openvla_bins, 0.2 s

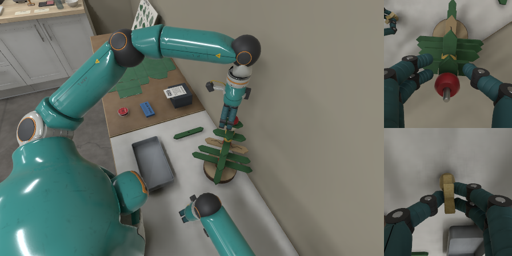R -1 312 725, -19 43 88, -87 34 -35, 6, tips 0 -11 145, 12 12 146, -12 12 146. L 117 -29 635, -4 65 76, 30 -72 63, 38, tips 0 28 146, 12 -27 147, -12 -27 147. Base. Camera 1646, 2 -63 -78

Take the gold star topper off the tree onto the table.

128 129 130 127 128 127 0 128 115 134 128 138 132 128 138 132 135 132 129 128 128 128 57 128 127 128 128 128 128 128 128 128 128 128 128
